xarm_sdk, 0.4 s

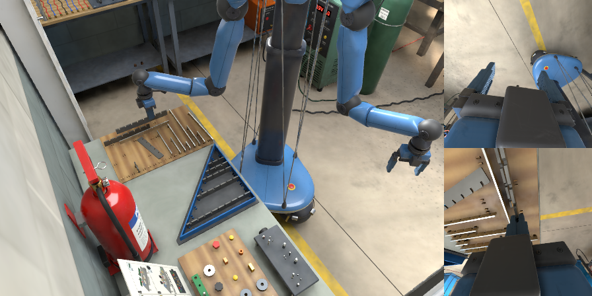R 157 -595 66, 0 0 -100, -77 -64 0, 5. L 343 503 111, 0 0 -100, 0 -100 0, 94. Base. Camera 1222 -51 1154, -64 -12 -76, -17 99 -2
right.set_servo_cartesian([156.5, -595.3, 66.3, -179.9, 0.3, -50.4])
right.set_gripper_position(43)
left.set_servo_cartesian([343.3, 503.0, 111.4, -180.0, 0.0, 0.0])
left.set_gripper_position(850)
base.move(0.0, 0.0, 0.0)

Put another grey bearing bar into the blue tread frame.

right.set_servo_cartesian([157.1, -596.1, 73.2, -180.0, -0.1, -50.4])
right.set_gripper_position(0)
left.set_servo_cartesian([343.6, 503.1, 111.3, -180.0, 0.0, 0.0])
